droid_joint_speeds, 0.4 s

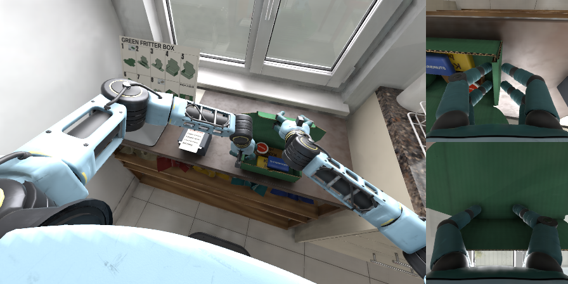R joints 41 38 -67 109 -10 -65 -14, 595 -128 936, 91 0 -42, 0 100 0, 51, tips 18 -34 131, 19 34 132, -19 34 131, -19 -34 131. L joints 76 17 -108 86 64 -57 -10, 493 4 801, 24 -14 -96, 0 99 -14, 14, tips 18 15 130, 19 -15 131, -19 -16 131, -19 15 131. Torso joints 719. Base. Head 17 56. Camera 121 20 1407, 53 16 -83, 29 -96 0

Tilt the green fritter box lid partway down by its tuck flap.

[0.16, 0.16, 0.16, 0.33, 0.70, -0.40, -0.28, 0.54, 0.000, 0.000, 0.000, 0.000, 0.000, 0.000, 0.000, 0.000, 0.000, 0.000, 0.000, 0.001, 0.25, 0.24, 0.06, 0.44, 0.06, -0.16, 0.03, 0.61, 0.000, 0.017, 0.001, 0.000, -0.014, 0.001, 0.000, -0.015, 0.000, 0.000, 0.014, 0.001, 0.000, 0.000, 0.000, 0.000, 0.00, 0.00]
